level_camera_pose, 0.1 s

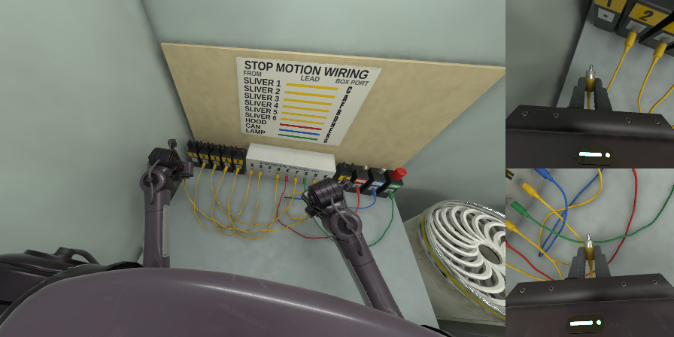R 226 569 249, 23 95 19, 55 4 -83, 13. L -289 584 415, -9 93 36, 99 7 8, 13. Base. Head 10 52. Camera 679, 0 79 61, 100 0 0
R557642312523595519555504417013 L428646354491593536599507508013 B500500500 E500500

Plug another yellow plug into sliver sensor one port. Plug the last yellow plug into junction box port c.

R557642312523595519555504417000 L428645357492592538600509498000
